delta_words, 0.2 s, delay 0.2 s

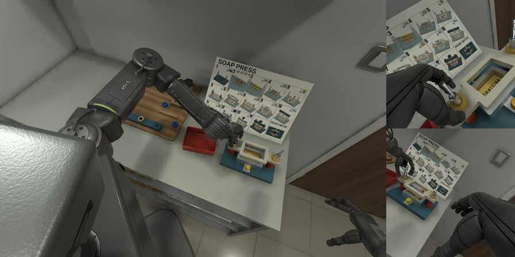R 375 503 52, -21 96 19, 31 -12 94, 81, tips 13 -10 103, 18 89 104, 3 90 105, -11 90 102, -24 88 86. L 199 630 360, 22 97 -14, -60 2 -80, 41, tips 12 -13 104, 20 -66 105, 5 -65 105, -8 -35 50, -18 -34 45. Base. Camera 753, 3 83 55, 100 -4 0

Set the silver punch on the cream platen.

R right 0t500500500 L up 4 open 1t501500500i500499500m500499500r500501505l501502504 B500500500
